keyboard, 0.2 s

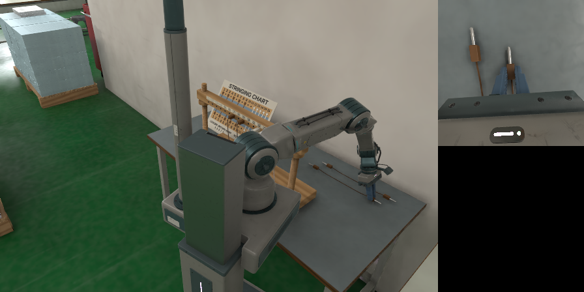R 672 960 1049, 21 94 -27, -77 -1 -64, 13. Base. Camera 977, 0 55 83, 100 0 0

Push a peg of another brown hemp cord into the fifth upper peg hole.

> r4 w1 x13
